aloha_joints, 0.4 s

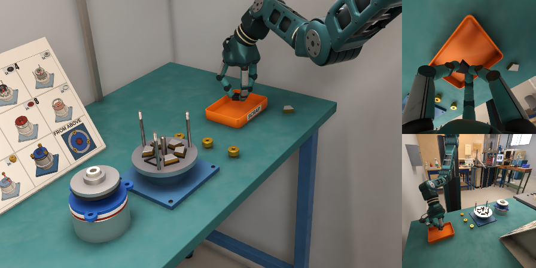R joints 33 38 58 30 -69 129, 571 -253 920, 0 0 -100, -97 -24 0, 12, tips 0 -29 152, 6 4 154, -6 3 153. Torso joints 772. Base. Camera -68 735 1494, 54 -67 -51, -80 -59 -6
[0.570, 0.663, 1.008, 0.528, -1.201, 2.251, 0.08, 0.000, -0.029, 0.152, 0.006, 0.004, 0.154, -0.006, 0.003, 0.153, 0.772, 0.000, 0.000, 0.000]

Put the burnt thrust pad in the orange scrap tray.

[0.572, 0.674, 0.864, 0.561, -1.085, 2.171, 0.05, 0.000, -0.022, 0.149, -0.006, -0.004, 0.145, 0.006, -0.004, 0.145, 0.772, 0.000, 0.000, 0.000]
